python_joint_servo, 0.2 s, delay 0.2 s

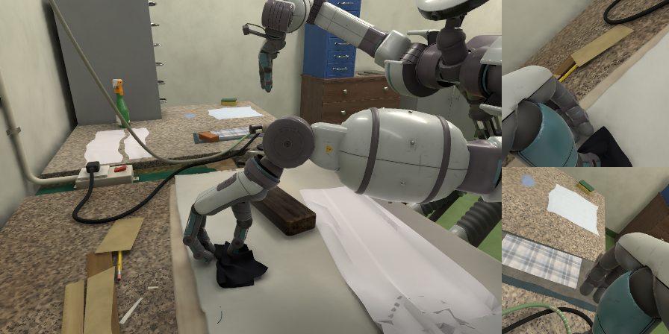R joints 166 46 -121 111 -78 116 -23, 646 -307 232, -1 1 -100, -23 -97 -1, 52, tips 22 21 153, 30 94 154, 6 94 154. L joints 109 46 -69 77 66 -59 16, 958 311 21, 3 1 -100, -97 25 -3, 25, tips 22 -37 153, 30 -81 154, 6 -83 154. Torso joints 286. Camera 1053 833 402, -27 -89 -37, -96 29 -2
right.servo_j([2.896, 0.806, -2.103, 1.942, -1.364, 2.018, -0.405])
right.gripper.move(0.052)
right.move_thumb(0.022, 0.021, 0.153)
right.move_index(0.030, 0.094, 0.154)
right.move_middle(0.006, 0.094, 0.154)
left.servo_j([1.906, 0.812, -1.206, 1.351, 1.155, -1.024, 0.279])
left.gripper.move(0.025)
left.move_thumb(0.022, -0.037, 0.153)
left.move_index(0.030, -0.081, 0.154)
left.move_middle(0.006, -0.083, 0.154)
torso.move(0.286)

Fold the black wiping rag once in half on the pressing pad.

right.gripper.move(0.053)
right.move_index(0.029, 0.095, 0.155)
right.move_middle(0.006, 0.095, 0.154)
left.servo_j([1.823, 0.896, -1.176, 1.509, 0.947, -0.840, 0.442])
left.gripper.move(0.017)
left.move_thumb(0.022, -0.040, 0.154)
left.move_index(0.030, -0.076, 0.155)
left.move_middle(0.006, -0.078, 0.155)
